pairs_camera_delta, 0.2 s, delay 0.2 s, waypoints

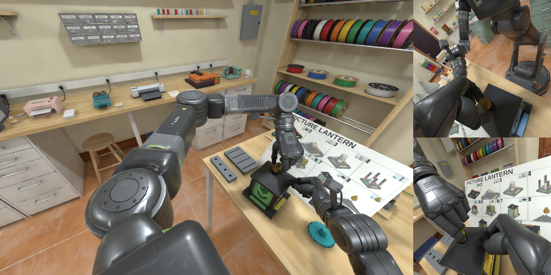R 291 158 543, -52 5 85, 77 -40 50, 0, tips 8 54 119, 18 42 123, 6 44 71, -10 40 66, -21 39 59. L 256 106 551, 1 79 62, -14 -61 78, 19, tips 16 -23 124, 15 -71 125, 6 -43 68, -10 -42 59, -22 -41 54. Base. Head 57 38. Camera 1476, 0 -79 -62

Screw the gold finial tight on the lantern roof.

R: position x=-4 y=+4 z=+5 rotation rx=-0.4 ry=-0.2 rz=+0.2 thumb thumb_x=+6 thumb_y=-12 thumb_z=+5 index index_x=-1 index_y=+8 index_z=+3 middle middle_x=+0 middle_y=+0 middle_z=+2 ring ring_x=+0 ring_y=+0 ring_z=+0 little little_x=+1 little_y=+0 little_z=-1 | L: position x=+0 y=+0 z=+1 rotation rx=-0.1 ry=-14.2 rz=-11.0 grip=+2 thumb thumb_x=-1 thumb_y=+2 thumb_z=+1 index index_x=+0 index_y=+1 index_z=+0 middle middle_x=+0 middle_y=+0 middle_z=+4 ring ring_x=+0 ring_y=+0 ring_z=+4 little little_x=+1 little_y=+1 little_z=+3 | base forward=+0 left=+0 turn_left=+0.0 | head pan=-0.1 tilt=+0.0
